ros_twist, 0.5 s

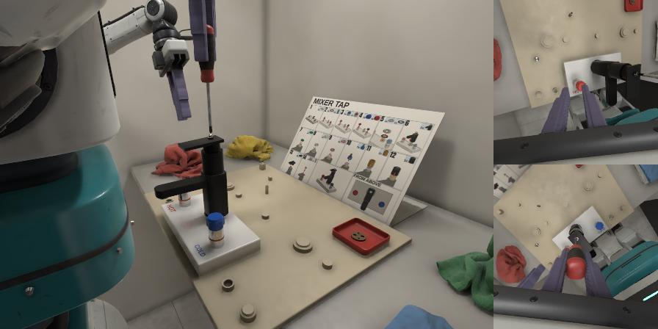R 334 100 399, -1 1 -100, -74 -68 0, 29. L 333 265 260, 0 -33 -94, 0 -94 33, 24. Base. Camera 117 -397 382, 49 79 -36, 85 -53 -2

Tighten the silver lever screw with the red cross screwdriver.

right_twist: {linear: {x: -0.001, y: 0.000, z: -0.001}, angular: {x: 0.00, y: 0.00, z: 1.60}}
right_gripper: {position: 0.000}
left_twist: {linear: {x: 0.000, y: 0.000, z: 0.000}, angular: {x: 0.00, y: 0.00, z: 0.00}}
left_gripper: {position: 0.024}
cmd_vel: {linear: {x: 0.000, y: 0.000}, angular: {z: 0.000}}
